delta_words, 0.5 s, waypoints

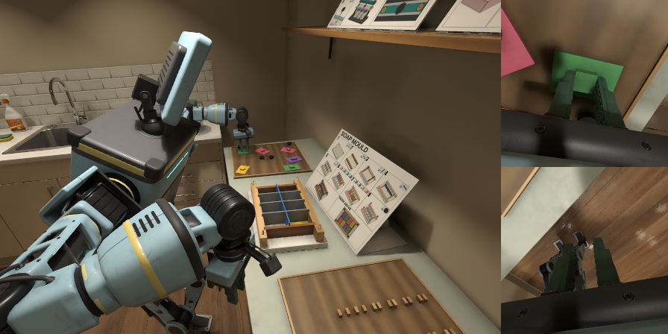R -50 474 328, 0 100 0, -38 0 -92, 22. L -65 647 1357, 1 100 0, -99 0 -17, 24. Base. Camera 674, -2 49 87, 100 4 0

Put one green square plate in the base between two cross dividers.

R tipaway 0 L right 6 up 38 near 16 tipaway 0 close 24 B500500500
